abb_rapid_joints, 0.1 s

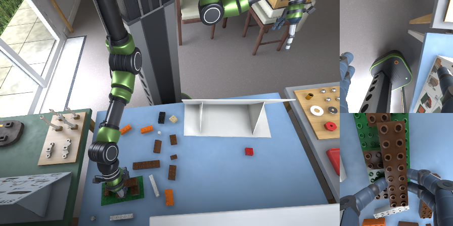R joints 49 -4 84 18 -46 151, 362 -509 68, -3 1 -100, -88 47 4, 25, tips 0 -21 144, 12 21 146, -12 21 146. L joints 54 -7 120 42 -107 106, 327 442 262, 0 0 -100, 82 -58 0, 126, tips 0 75 145, 12 -74 147, -12 -74 147. Torso joints 763. Base. Camera 634 -374 863, -46 24 -86, 60 79 -10
T_ROB_R: MoveAbsJ [48.9,-3.8,84.2,17.7,-45.6,150.7], vmax, fine, tool0;
T_ROB_R: g_MoveTo 25.0;
T_ROB_R: Set_thumb [0.0,-20.7,144.2];
T_ROB_R: Set_index [11.5,21.4,146.2];
T_ROB_R: Set_middle [-11.5,21.3,146.1];
T_ROB_L: MoveAbsJ [54.2,-6.9,119.6,42.3,-106.8,105.5], vmax, fine, tool0;
T_ROB_L: g_MoveTo 126.1;
T_ROB_L: Set_thumb [0.0,75.2,145.4];
T_ROB_L: Set_index [11.5,-74.1,146.5];
T_ROB_L: Set_middle [-11.5,-74.1,146.5];
Set_torso [762.9];
Set_base [0.0,0.0,0.0];

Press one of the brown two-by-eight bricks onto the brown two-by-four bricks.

T_ROB_R: MoveAbsJ [48.8,-3.4,81.8,18.2,-44.0,150.0], vmax, fine, tool0;
T_ROB_R: g_MoveTo 10.3;
T_ROB_R: Set_thumb [0.0,3.7,134.0];
T_ROB_R: Set_index [11.5,-2.0,136.7];
T_ROB_R: Set_middle [-11.5,-2.0,136.6];
T_ROB_L: MoveAbsJ [54.0,-7.0,119.8,42.2,-106.8,105.7], vmax, fine, tool0;
